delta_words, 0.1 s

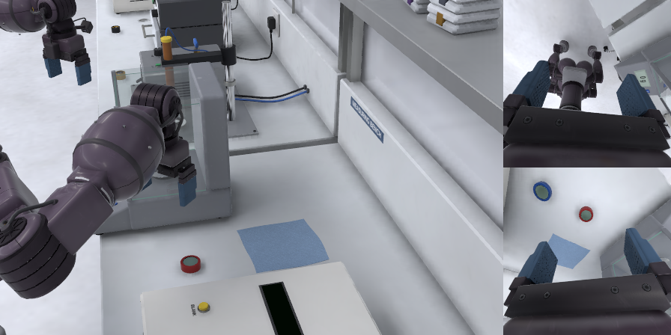R -180 639 1047, 0 100 0, -85 0 52, 94. L -473 599 1542, 0 100 0, 84 0 -55, 94. Camera 847, -1 49 87, 100 3 0

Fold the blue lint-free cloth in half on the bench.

R right 32 down 3 away 14 tipnear 1 ccw 6 tipleft 1 L right 0
